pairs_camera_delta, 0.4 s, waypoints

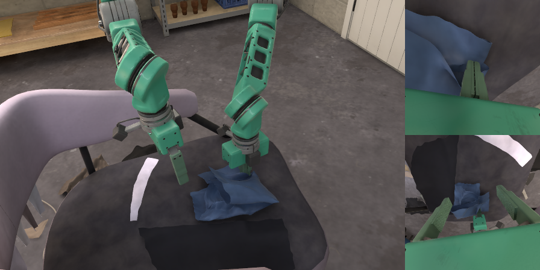R -69 63 781, 16 71 68, -49 -55 68, 100. L 116 120 943, 7 75 66, 89 -35 30, 0. Base. Camera 1171, -7 -75 -65

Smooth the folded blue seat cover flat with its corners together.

R: position x=+0 y=+0 z=+0 | L: position x=+0 y=+3 z=+4 grip=+1 | base forward=+0 left=+0 turn_left=+0.0
